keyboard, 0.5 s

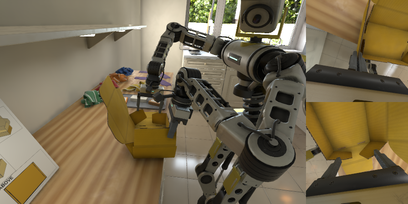R -10 400 820, -11 99 -1, -99 -11 -4, 99. L 71 359 545, -21 98 -1, -4 0 100, 3. Base. Camera 487, 1 40 92, 100 -2 0

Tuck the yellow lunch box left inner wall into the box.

R> d6 f2 l1 x13 L> x3
